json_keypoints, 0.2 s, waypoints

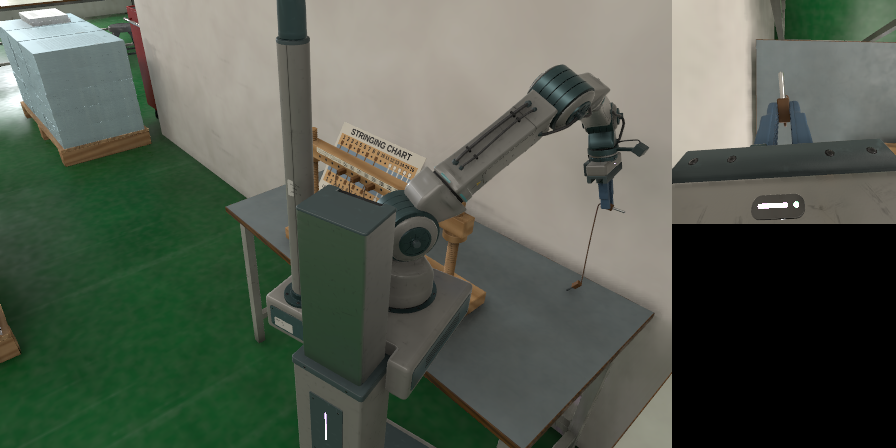R 623 -301 321, -5 -34 -94, -99 15 0, 13. Base. Camera -677 -364 977, 68 49 -55, 58 -81 0
{"arm": {"points": [628.0, -259.9, 434.3, 638.9, -302.9, 321.6, 606.2, -298.1, 321.4]}, "base": [0.0, 0.0, 0.000]}

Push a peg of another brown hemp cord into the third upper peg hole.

{"arm": {"points": [577.1, -242.4, 451.5, 585.1, -283.4, 338.5, 565.1, -282.3, 338.5]}, "base": [0.8, 0.0, 0.000]}
